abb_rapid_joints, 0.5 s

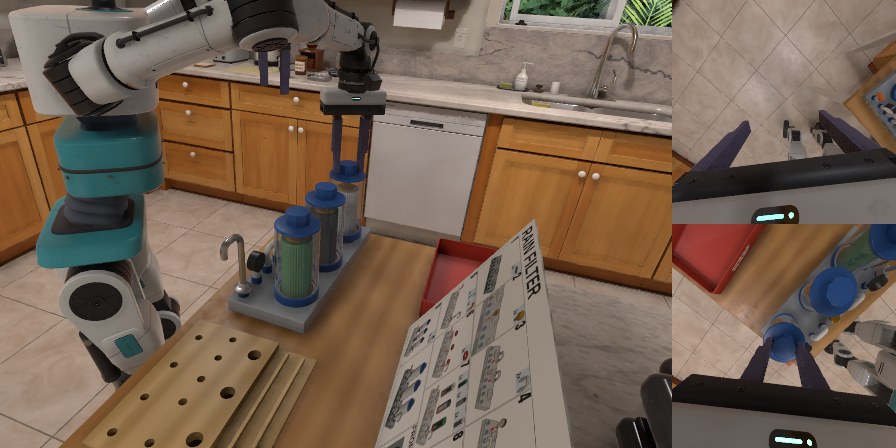R joints 117 34 -118 86 113 -79 142, 518 -203 208, 0 0 -100, -99 13 0, 43. L joints 118 48 -101 96 -70 98 -120, 459 252 295, 0 0 -100, 21 -98 0, 128. Torso joints 397. Base. Camera 163 -1021 536, 33 82 -47, 93 -35 5
T_ROB_R: MoveAbsJ [116.6,33.9,-118.5,86.0,113.2,-79.3,141.9], vmax, fine, tool0;
T_ROB_R: g_MoveTo 42.6;
T_ROB_L: MoveAbsJ [118.5,48.3,-101.0,96.4,-70.2,98.0,-120.2], vmax, fine, tool0;
T_ROB_L: g_MoveTo 128.0;
Set_torso [397.1];
Set_base [0.0,0.0,0.0];

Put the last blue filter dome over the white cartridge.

T_ROB_R: MoveAbsJ [117.5,32.8,-120.6,84.9,115.2,-78.5,161.9], vmax, fine, tool0;
T_ROB_R: g_MoveTo 57.6;
T_ROB_L: MoveAbsJ [118.4,48.1,-101.0,96.2,-70.2,98.1,-120.3], vmax, fine, tool0;
Set_base [-0.3,0.0,0.0];
